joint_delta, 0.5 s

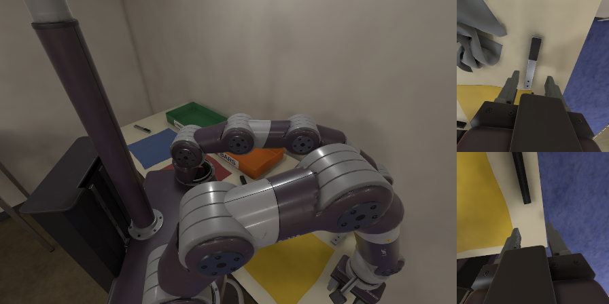R joints -5 27 35 90 1 28 -35, 447 -157 106, 0 1 -100, 63 -78 0, 55. L joints -13 70 4 52 0 54 46, 599 68 76, 0 0 -100, 56 -83 0, 55. Torso joints 805. Base. Camera 145 -345 760, 4 78 -62, 100 -8 -3

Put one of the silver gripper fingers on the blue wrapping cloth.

L503539505478499478498487
